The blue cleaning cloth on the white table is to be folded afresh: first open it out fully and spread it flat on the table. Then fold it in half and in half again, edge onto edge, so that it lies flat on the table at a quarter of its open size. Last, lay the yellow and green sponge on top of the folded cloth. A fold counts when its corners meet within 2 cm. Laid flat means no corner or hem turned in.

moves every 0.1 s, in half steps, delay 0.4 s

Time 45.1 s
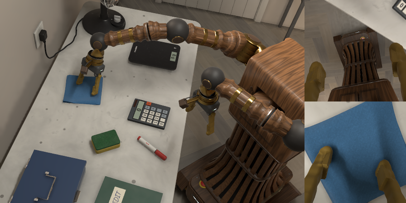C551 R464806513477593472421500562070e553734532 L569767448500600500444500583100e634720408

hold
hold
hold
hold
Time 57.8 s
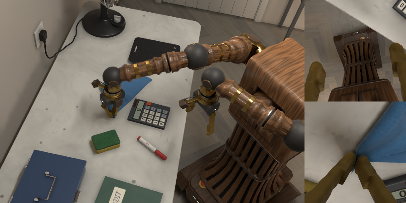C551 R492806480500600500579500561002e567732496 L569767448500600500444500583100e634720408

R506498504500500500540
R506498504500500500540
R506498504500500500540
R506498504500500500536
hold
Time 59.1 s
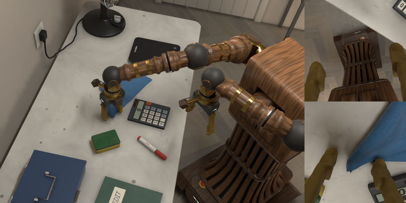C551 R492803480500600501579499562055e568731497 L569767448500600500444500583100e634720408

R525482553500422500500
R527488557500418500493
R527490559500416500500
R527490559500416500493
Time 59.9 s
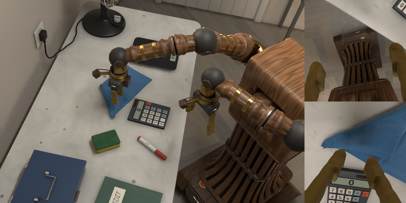C551 R498793495500600500516500599024e573716502 L569767448500600500444500583100e634720408

hold
hold
hold
hold
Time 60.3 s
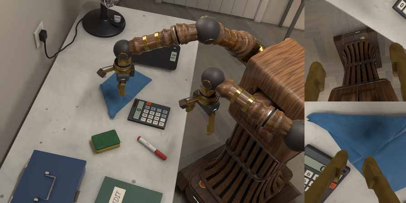C551 R501792501500600500486500599024e575710508 L569767448500600500444500583100e634720408

R499516512500480500500
R493534524500458500500
R490550533500442500500e451546517
R490554533500442500500
R493554522500458502500
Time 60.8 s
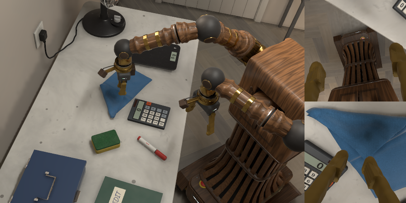C551 R501792501500600500484500599024e575710508 L569767448500600500444500583100e634720408

R499552514
R500542506
R504528504
R504514502500500500500
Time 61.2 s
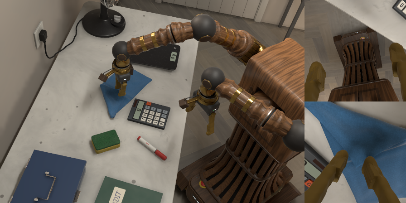C551 R499800506500600500456500590024e570713512 L569767448500600500444500583100e634720408

hold
hold
hold
R504502502500500500490
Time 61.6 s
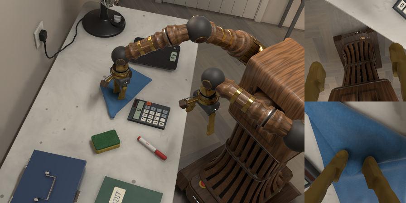C551 R498807507500600500450500587024e568715512 L569767448500600500444500583100e634720408

R504502502500500500490
R502502502500500500490
R502500502500500500493
R502500504500500500494
hold
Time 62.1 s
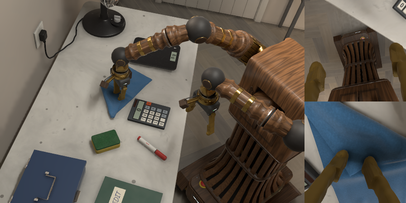C551 R498807507500600500450500587015e568715512 L569767448500600500444500583100e634720408

R504500502500500500495
hold
hold
hold
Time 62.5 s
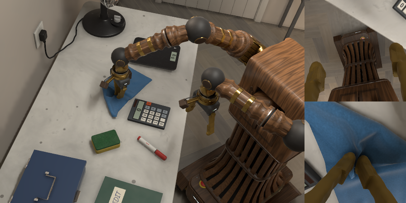C551 R498807507500600500450500587003e568715512 L569767448500600500444500583100e634720408

hold
hold
hold
hold
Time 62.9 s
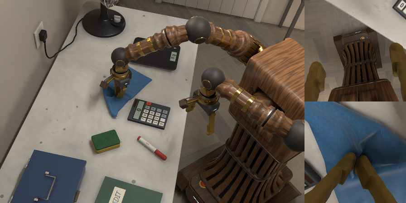C551 R498807507500600500450500587002e568715512 L569767448500600500444500583100e634720408

hold
R496476498500504502500
R486452495500508502500
R469426488500514500500
R461418484500516500500
R469438486
R484464493
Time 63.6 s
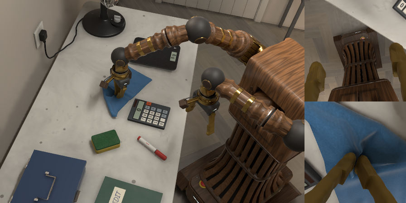C551 R497805506500600500452500588002e568715512 L569767448500600500444500583100e634720408

hold
R502494502500502500500
hold
hold
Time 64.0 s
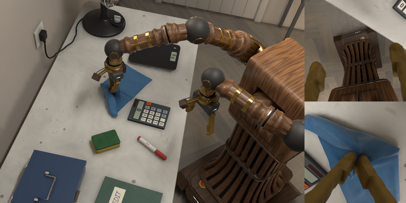C551 R492794504500600500458500591002e567716513 L569767448500600500444500583100e634720408

hold
hold
hold
hold
hold
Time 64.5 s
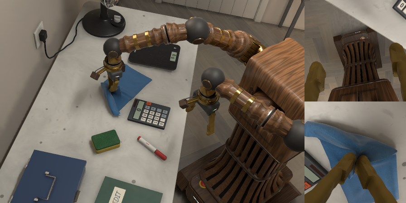C551 R491794504500600500459500591002e567716513 L569767448500600500444500583100e634720408

hold
hold
hold
hold
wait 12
